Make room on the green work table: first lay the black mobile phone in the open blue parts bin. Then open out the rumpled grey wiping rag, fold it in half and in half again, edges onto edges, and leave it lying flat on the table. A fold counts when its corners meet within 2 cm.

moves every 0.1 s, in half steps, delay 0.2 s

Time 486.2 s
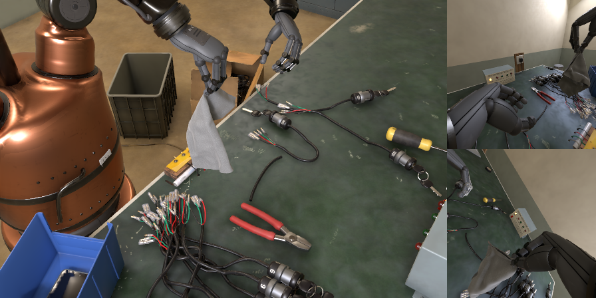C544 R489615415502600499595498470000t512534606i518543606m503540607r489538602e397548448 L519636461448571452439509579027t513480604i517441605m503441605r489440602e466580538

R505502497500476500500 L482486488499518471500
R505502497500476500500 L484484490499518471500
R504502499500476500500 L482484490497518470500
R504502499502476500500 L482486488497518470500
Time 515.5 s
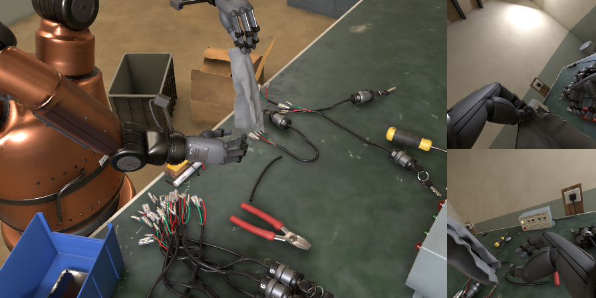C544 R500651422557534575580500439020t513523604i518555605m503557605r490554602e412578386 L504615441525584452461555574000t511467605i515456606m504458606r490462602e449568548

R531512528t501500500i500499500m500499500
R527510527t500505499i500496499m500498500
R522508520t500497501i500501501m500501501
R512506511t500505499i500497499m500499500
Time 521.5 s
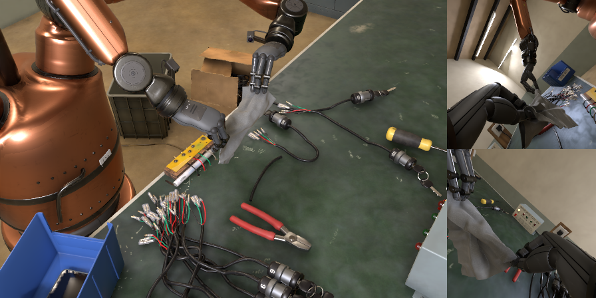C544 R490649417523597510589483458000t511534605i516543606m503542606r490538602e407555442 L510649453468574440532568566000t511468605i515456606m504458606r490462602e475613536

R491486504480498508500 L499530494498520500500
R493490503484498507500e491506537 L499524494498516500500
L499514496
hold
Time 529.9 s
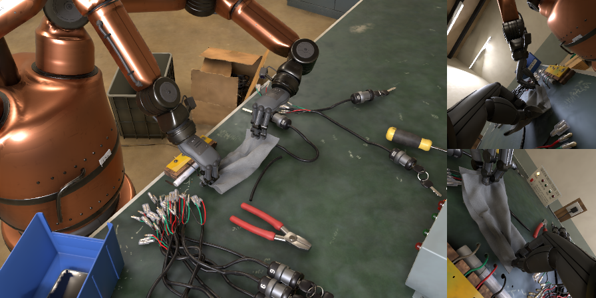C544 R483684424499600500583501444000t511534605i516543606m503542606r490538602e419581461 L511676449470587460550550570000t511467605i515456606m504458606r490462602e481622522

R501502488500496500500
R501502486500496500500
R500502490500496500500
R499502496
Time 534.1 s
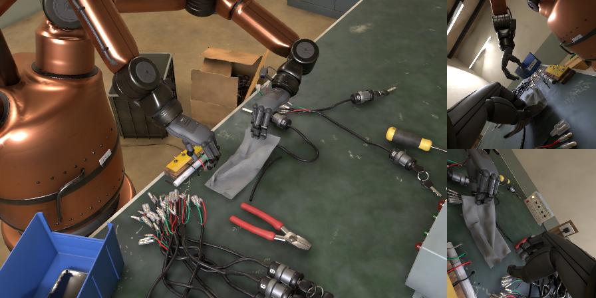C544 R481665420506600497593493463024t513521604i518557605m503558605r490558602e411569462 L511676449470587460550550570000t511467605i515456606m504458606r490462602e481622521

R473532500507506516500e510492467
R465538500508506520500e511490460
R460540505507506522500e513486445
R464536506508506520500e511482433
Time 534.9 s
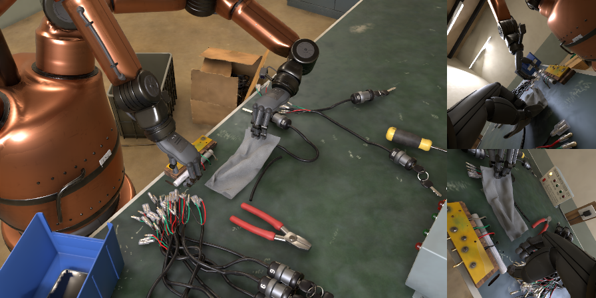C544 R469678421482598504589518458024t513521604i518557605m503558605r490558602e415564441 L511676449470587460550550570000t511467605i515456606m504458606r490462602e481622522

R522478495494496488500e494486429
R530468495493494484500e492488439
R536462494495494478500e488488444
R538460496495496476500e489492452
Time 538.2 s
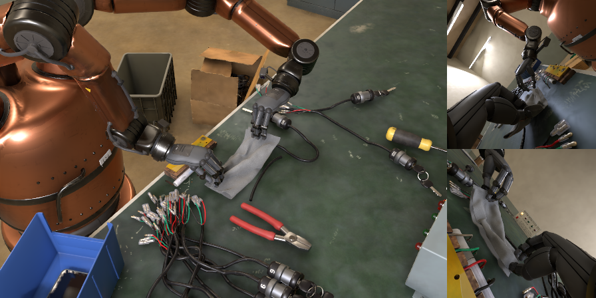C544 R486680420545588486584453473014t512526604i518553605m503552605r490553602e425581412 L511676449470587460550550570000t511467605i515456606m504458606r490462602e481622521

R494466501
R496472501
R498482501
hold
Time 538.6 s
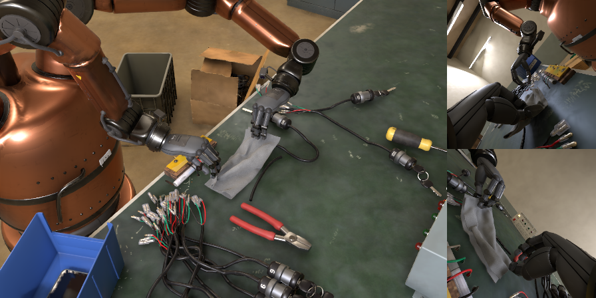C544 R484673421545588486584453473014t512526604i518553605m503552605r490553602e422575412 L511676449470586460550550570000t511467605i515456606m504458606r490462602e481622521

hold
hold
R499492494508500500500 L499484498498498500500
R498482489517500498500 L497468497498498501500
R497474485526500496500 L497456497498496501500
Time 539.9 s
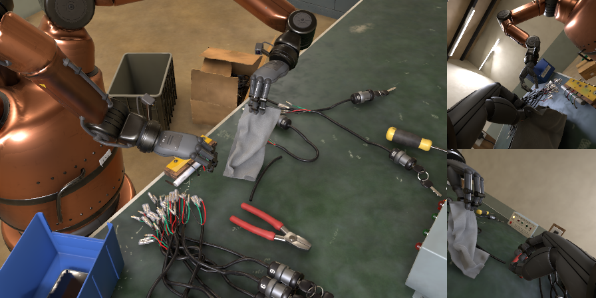C544 R484661415550583524581465454014t512526604i518553605m503552605r490553602e407568389 L509653447471583453544556570000t511467605i515456606m504458606r490462602e478608530

R504480493532500493500 L493444494500474500500e472458541
R506482493534500496500 L494442492500474500500e471460538
R508482494534500496500 L494442492500474500500
R507484496534500496500 L492438492498472500500
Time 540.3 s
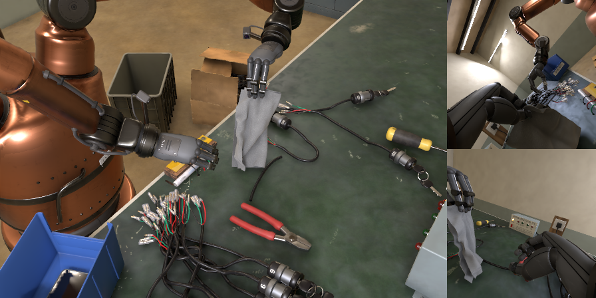C544 R485656414552573544580475446014t512526604i518553605m503552605r490553602e401571379 L508641446480583448530556577000t511467605i515456606m504458606r490462602e473599538

R507486496534500496500 L492438492498472500500
R509486498532500493500 L492438492500474500500
R509486498532500493500 L492442492500476500500
R509488498530500495500 L494448492500478500500
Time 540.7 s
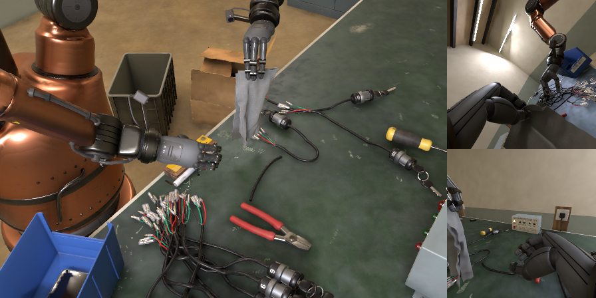C544 R487652413555556562580488441014t512526604i518553605m503552605r490553602e397577370 L507627443492583445512556582000t511467605i515456606m504458606r490462602e466587544

R509490498528502496500 L496454493500480500500
R508492502523502497500 L495462495498482500500
R506494501517500498500 L497470495498488500500
R502496500509500498500 L499484498500494500500
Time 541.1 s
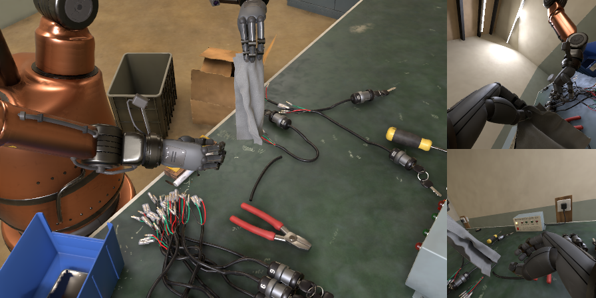C544 R489650413556542571579497439014t512526604i518553605m503552605r490553602e394584364 L506618442500583444500556583000t511467605i515456606m504458606r490462602e460579546

hold
hold
hold
hold
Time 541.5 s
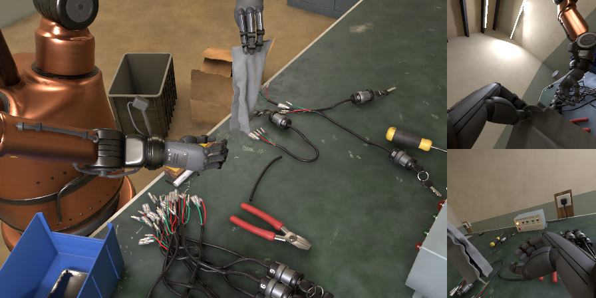C544 R489649414557538573579500439014t512526604i518553605m503552605r490553602e393586363 L506615441502583444497556583000t511467605i515456606m504458606r490462602e458577546

hold
hold
R500500500
hold
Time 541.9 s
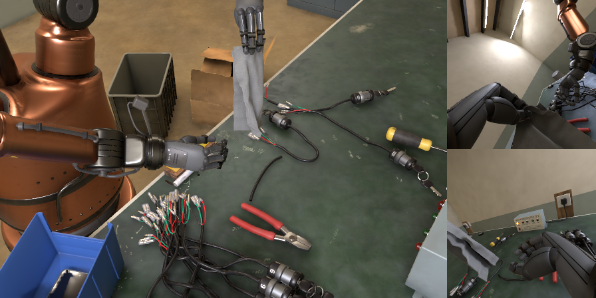C544 R489649414557538573579500439014t512526604i518553605m503552605r490553602e393586363 L506615441502583444497556583000t511467605i515456606m504458606r490462602e459577546

hold
hold
hold
hold
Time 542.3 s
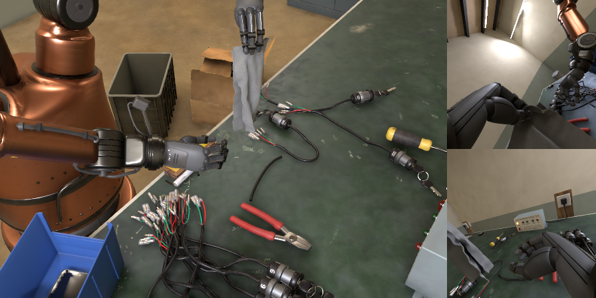C544 R489649414557538573579500439014t512526604i518553605m503552605r490553602e393586363 L506615441502583444497556583000t511467605i515456606m504458606r490462602e459577546

hold
hold
hold
hold
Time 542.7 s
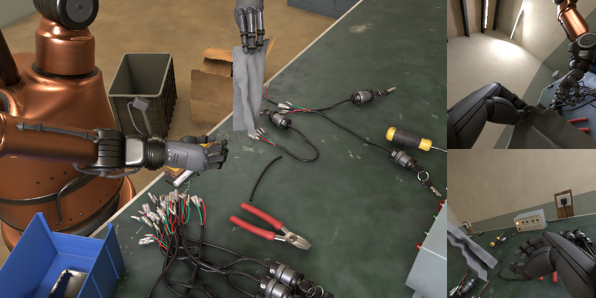C544 R489649414557538573579500439014t512526604i518553605m503552605r490553602e393586363 L506615441502583444497556583000t511467605i515456606m504458606r490462602e459577546

hold
hold
hold
hold
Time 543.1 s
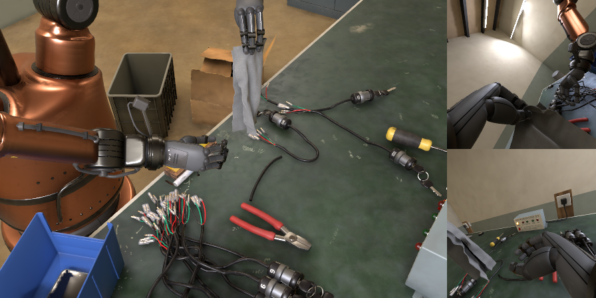C544 R489649414557538573579500439014t512526604i518553605m503552605r490553602e393586363 L506615441502583444497556583000t511467605i515456606m504458606r490462602e459577546

hold
hold
hold
hold
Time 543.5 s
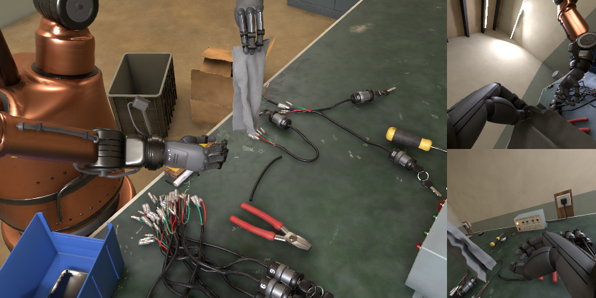C544 R489649414557538573579500439014t512526604i518553605m503552605r490553602e393586363 L506615441502583444497556583000t511467605i515456606m504458606r490462602e459577546

hold
hold
hold
hold
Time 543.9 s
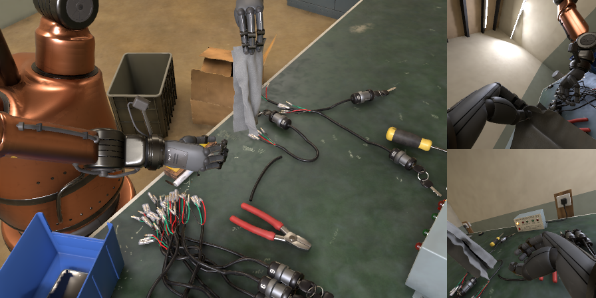C544 R489649414557538573579500439014t512526604i518553605m503552605r490553602e393586363 L506615441502583444497556583000t511467605i515456606m504458606r490462602e459577546

hold
hold
hold
hold
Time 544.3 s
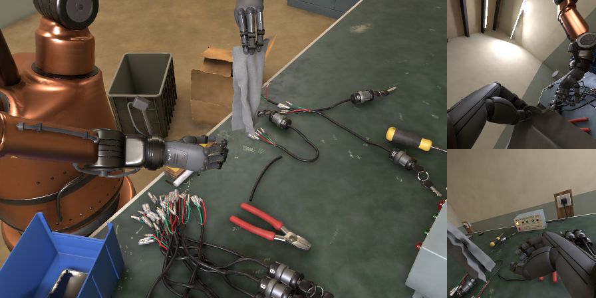C544 R489649414557538573579500439014t512526604i518553605m503552605r490553602e393586363 L506615441502583444497556583000t511467605i515456606m504458606r490462602e459577546

hold
hold
hold
hold
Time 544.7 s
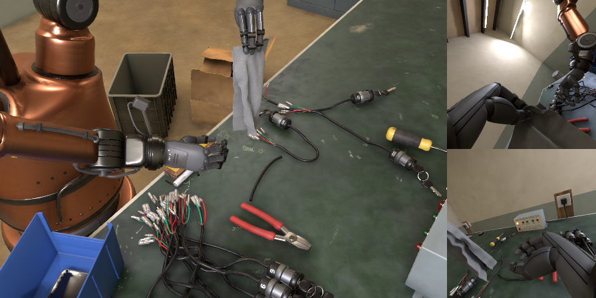C544 R489649414557538573579500439014t512526604i518553605m503552605r490553602e393586363 L506615441502583444497556583000t511467605i515456606m504458606r490462602e459577546

hold
hold
hold
hold
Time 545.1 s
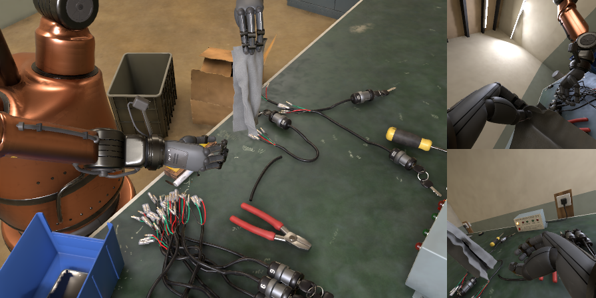C544 R489649414557538573579500439014t512526604i518553605m503552605r490553602e393586363 L506615441502583444497556583000t511467605i515456606m504458606r490462602e459577546

hold
hold
hold
hold
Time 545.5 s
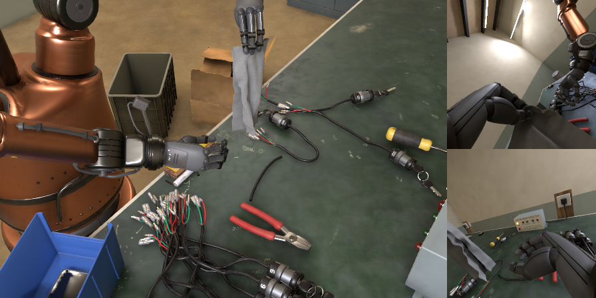C544 R489649414557538573579500439014t512526604i518553605m503552605r490553602e393586363 L506615441502583444497556583000t511467605i515456606m504458606r490462602e459577546

hold
hold
hold
hold
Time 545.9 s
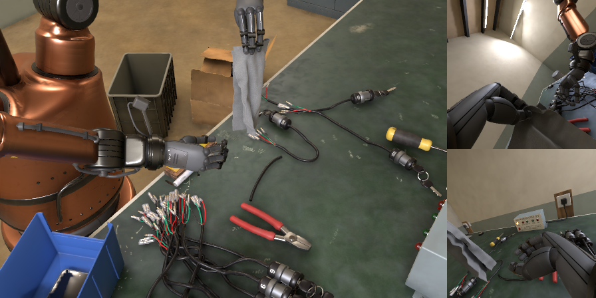C544 R489649414557538573579500439014t512526604i518553605m503552605r490553602e393586363 L506615441502583444497556583000t511467605i515456606m504458606r490462602e459577546

hold
hold
hold
hold
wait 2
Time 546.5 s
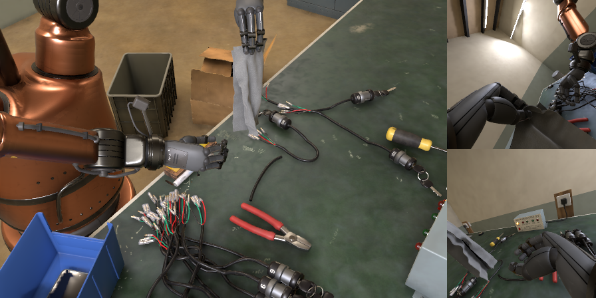C544 R489649414557538573579500439014t512526604i518553605m503552605r490553602e393586363 L506615441502583444497556583000t511467605i515456606m504458606r490462602e459577546

hold
hold
hold
hold
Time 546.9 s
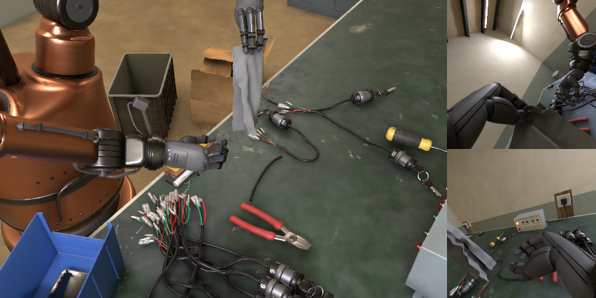C544 R489649414557538573579500439014t512526604i518553605m503552605r490553602e393586363 L506615441502583444497556583000t511467605i515456606m504458606r490462602e459577546

hold
hold
R512506517500506500500t500498500i500502500m500502500r500502500
R524514536500512500500
R530518548500516500500
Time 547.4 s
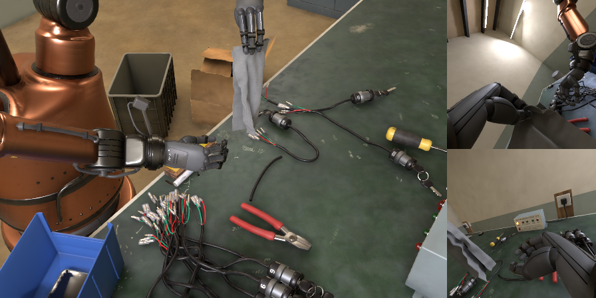C544 R490649415558537572578500437014t512526604i518553605m503553605r490554602e395586364 L506615441502583444497556583000t511467605i515456606m504458606r490462602e459577546

R530520548500518500500
R527516543500516500500
R523514534500514502500
R514508520
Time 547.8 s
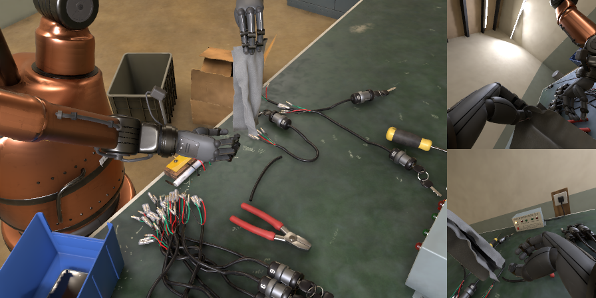C544 R497653425566537565570500429018t512524604i518555605m503554605r490555602e407588373 L506615441502583444497556583000t511467605i515456606m504458606r490462602e459577546

R504502507
hold
hold
hold
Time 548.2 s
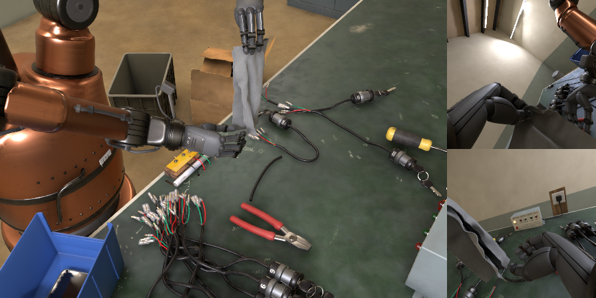C544 R499654427568538563568500426018t512524604i518555605m503554605r490555602e410589376 L506615442502583444497556583000t511467605i515456606m504458606r490462602e458577546

hold
R500498500
R500496500
hold
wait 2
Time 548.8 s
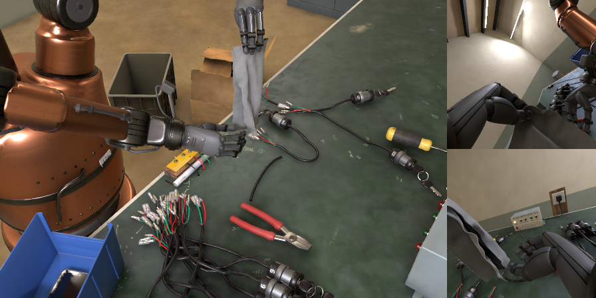C544 R499654427568538563568500426018t512524604i518555605m503554605r490555602e410589376 L506615441502583444497556583000t511467605i515456606m504458606r490462602e459577546

hold
R499500506500510498500
R500502510500518498500
R499504512500520500500
R499502512500522500500
R501504513500522500500
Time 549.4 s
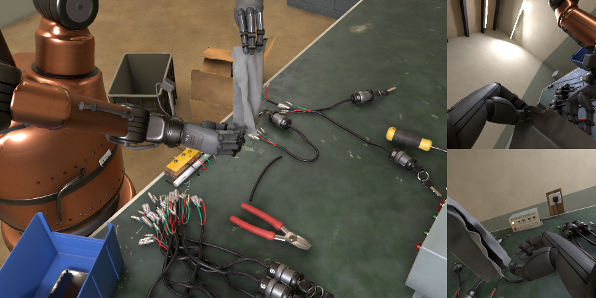C544 R499654428573537557561500421018t512524604i518555605m503554605r490555602e413589380 L506615441502583444497556583000t511467605i515456606m504458606r490462602e459577546

R505504513500522500500
R511504513500522500500
R515506514500522500500
R520506513498520500500
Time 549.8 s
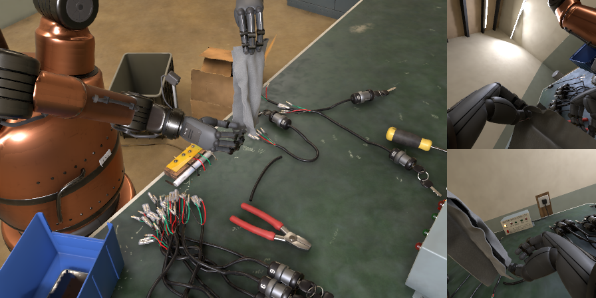C544 R500655430582537544548500412018t512524604i518555605m503554605r490555602e418591386 L506615441502583444497556583000t511467605i515456606m504458606r490462602e459577546

R520506511498518500500
R513504507500512500500
hold
hold
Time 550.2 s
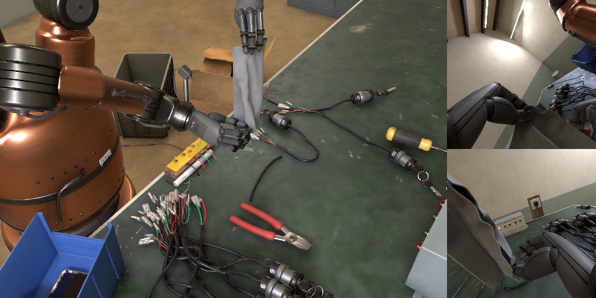C544 R504657433587537533535500406018t512524604i518555605m503554605r490555602e423595393 L506615442502583444497556583000t511467605i515456606m504458606r490462602e459577546

hold
hold
hold
hold
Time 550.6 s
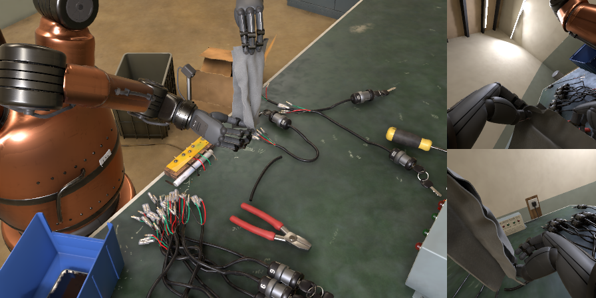C544 R504657433587537532534500406018t512524604i518555605m503554605r490555602e423595393 L506615441502583444497556583000t511467605i515456606m504458606r490462602e459577546

R500500502500508500500t500501500r500495500
R501500504500516500500t501506499i500497500m500499500r500494500
R503500505500520502500t500502500m500498500r500498500
R501500504500520502500t501506498i500497499r500497500
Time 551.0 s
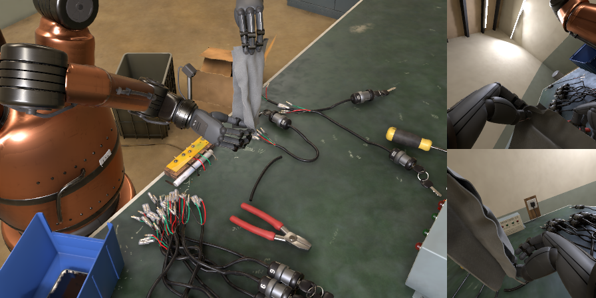C544 R505657433589537525527500404014t513527604i518554605m503554605r490551602e424596395 L506615441502583444497556583000t511467605i515456606m504458606r490462602e459577546

R501500504500522500500t500499500i500499500m500501500r500501500
R501500502500522500500m500499500r500501500
R503500505500520500500r500502500
R503500503500516500500m500499500
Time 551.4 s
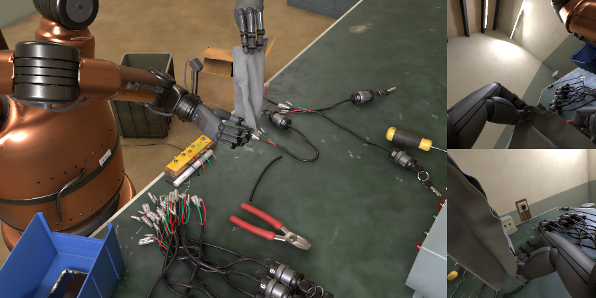C544 R505657433592538513514500401012t513528604i518552605m503553605r490551602e427598401 L506615441502583444497556583000t511467605i515456606m504458606r490462602e459577546

hold
R500498500500504500500
hold
R500500502500500500500
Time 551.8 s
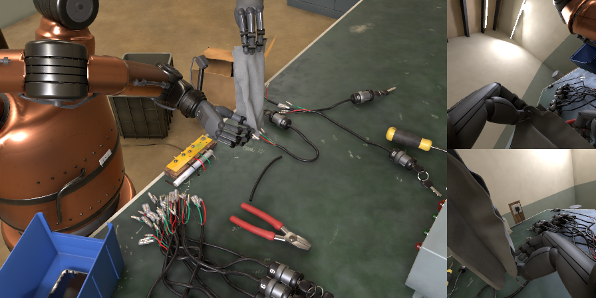C544 R506657434593538506506500400013t513527604i518552605m503552605r490552602e428600404 L506615441502583444497556583000t511467605i515456606m504458606r490462602e459577546

hold
R498500500
hold
hold
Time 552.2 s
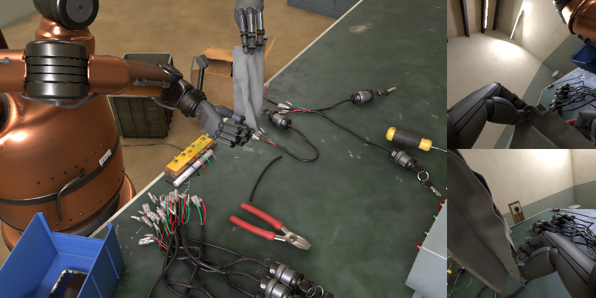C544 R506657434592538506506500400013t513527604i518552605m503552605r490552602e428600404 L506615441502583444497556583000t511467605i515456606m504458606r490462602e459577546

Ri500499500m500499500r500499500
Rt500503500i500495500m500495500r500495500
hold
Rt500503500i500495500m500495500r500495500
Rt500503500i500494500m500495500r500495500
Rt500503500i500495500m500495500r500495500
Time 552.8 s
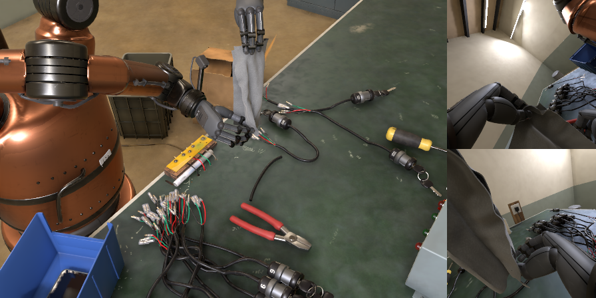C544 R506657434592538506506500400006t513529604i518548605m503548605r490548602e428600404 L506615441502583444497556583000t511467605i515456606m504458606r490462602e459577546

Rt500503500i500494499m500495500r500495500
Rt500503500i500494498m500495500r500495500
Rt500504500m500495500r500495500
Rt500505500m500496500
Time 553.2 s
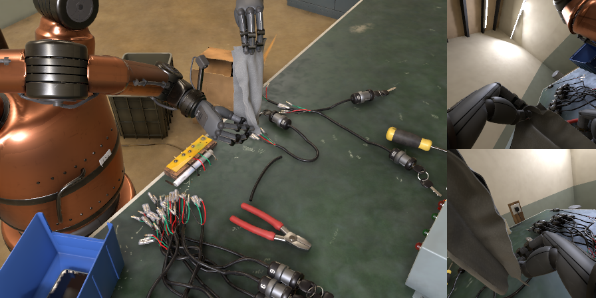C544 R506657434592538506506500400000t513531604i518543606m503543605r490543602e428600404 L506615441502583444497556583000t511467605i515456606m504458606r490462602e459577546

Rt500506500
Rt500507500
Rt501508499
Rt501509498i499498500m500498499
